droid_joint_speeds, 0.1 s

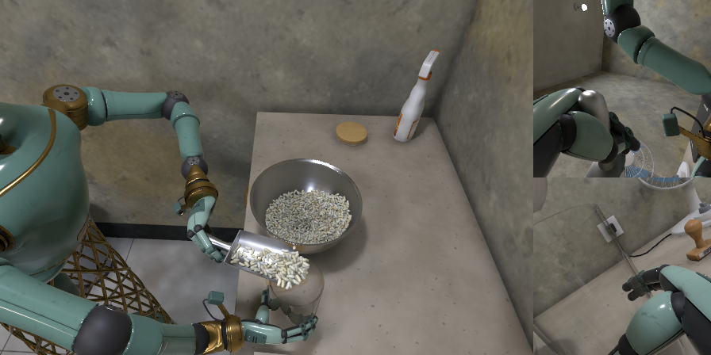R joints 85 17 26 75 -33 60 67, 560 -102 66, 58 79 -20, 81 -59 1, 81, tips 13 -18 99, 18 89 103, 3 88 106. L joints 69 36 94 109 -15 3 -124, 420 -76 191, 56 -62 -55, 16 73 -66, 0, tips 12 -44 100, 17 -33 102, 4 -40 104. Torso joints 778. Camera 522 -409 771, -3 68 -73, 100 5 0

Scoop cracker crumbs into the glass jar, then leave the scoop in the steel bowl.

[0.00, 0.00, 0.00, 0.00, 0.00, 0.00, 0.00, 0.02, 0.000, 0.000, 0.000, 0.000, 0.000, 0.000, 0.000, 0.000, 0.000, 0.24, -0.05, -0.15, -0.10, 0.13, -0.02, 0.12, 1.00, 0.000, 0.000, 0.000, 0.000, 0.000, 0.000, 0.000, 0.000, 0.000, 0.000]
